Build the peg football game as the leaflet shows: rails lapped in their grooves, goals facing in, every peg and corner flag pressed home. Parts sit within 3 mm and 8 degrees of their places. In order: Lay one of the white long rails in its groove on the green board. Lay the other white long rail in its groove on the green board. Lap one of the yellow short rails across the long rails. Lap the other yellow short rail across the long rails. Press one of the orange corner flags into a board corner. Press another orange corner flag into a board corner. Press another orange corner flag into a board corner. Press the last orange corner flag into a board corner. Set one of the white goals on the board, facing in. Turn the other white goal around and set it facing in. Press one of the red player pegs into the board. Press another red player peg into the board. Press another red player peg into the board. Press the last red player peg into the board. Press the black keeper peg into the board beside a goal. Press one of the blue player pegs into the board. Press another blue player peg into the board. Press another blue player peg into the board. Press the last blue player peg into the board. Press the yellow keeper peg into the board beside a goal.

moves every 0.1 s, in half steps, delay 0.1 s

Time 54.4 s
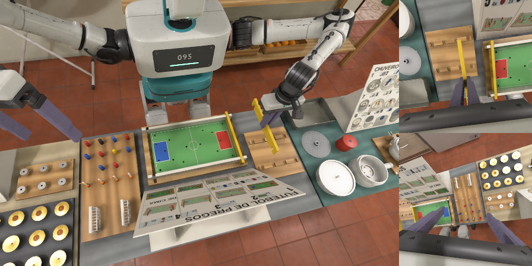C563 R420616298526596488405528515128e372584368 L575668345501600500403501475009e620603405

R472504495500532467500e457546532
R478510493501532465500e458556528
R486512493505530462500e460562523
R496512491506528459500e465568515
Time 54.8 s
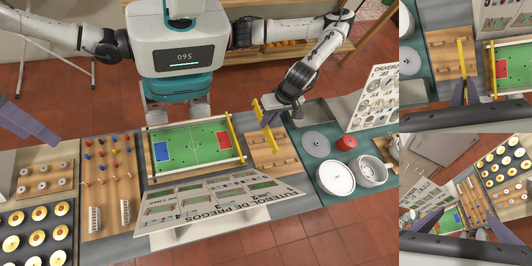C563 R416618297544587480419549534128e365592373 L575668345501600500403501475009e620603405

R507512488508524459500
R521512486511520456500e474576496
R533510485515516455500e483574490
R546508486516512457500
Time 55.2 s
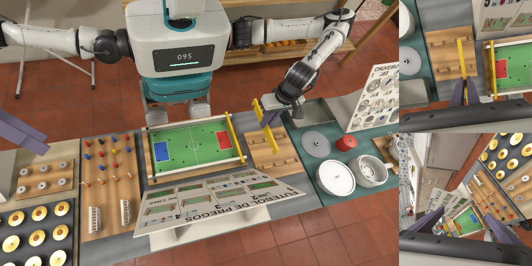C563 R418620295567570476447568550128e358609374 L575668345501600500403501475009e620602405

R554506486519508460500
R561506488520504466500e504560466
R562512492522502474500e510554458
R559520495523498484500e515544455
